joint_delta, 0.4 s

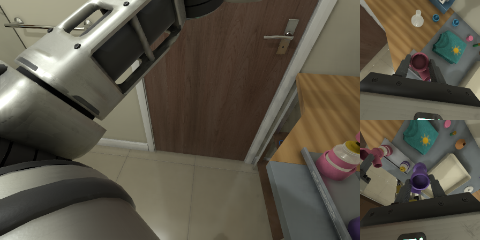R joints 141 43 -112 78 -58 111 -145, 433 -278 350, 0 -1 -100, -1 -100 1, 45. L joints 113 6 -95 79 90 -70 49, 525 -85 230, 46 -25 -85, -46 -89 1, 45. Torso joints 377. Base. Head 42 43. Camera 104 56 395, 54 49 -68, 67 -74 0

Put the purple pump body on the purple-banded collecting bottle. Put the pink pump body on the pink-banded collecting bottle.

R500501500501500499500490 L500496499497498499500490 B507500512 E500500
